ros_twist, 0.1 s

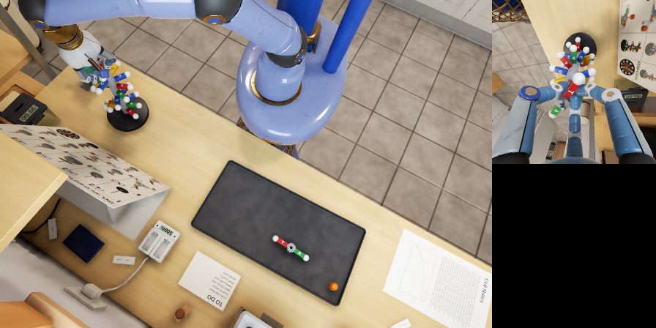R 253 -458 273, -22 -7 -97, 52 -85 -6, 9, tips 0 -18 145, 8 6 143, -7 6 142. Base. Camera 677 28 961, -38 -5 -92, -28 96 6

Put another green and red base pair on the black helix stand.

twist: {linear: {x: -0.002, y: -0.003, z: -0.015}, angular: {x: 0.00, y: 0.00, z: 0.00}}
gripper: {position: 0.000}
thumb: {thumb_x: 0.000, thumb_y: 0.000, thumb_z: 0.000}
index: {index_x: -0.079, index_y: 0.005, index_z: -0.042}
middle: {middle_x: 0.074, middle_y: 0.010, middle_z: -0.034}
cmd_vel: {linear: {x: 0.000, y: 0.000}, angular: {z: 0.00}}
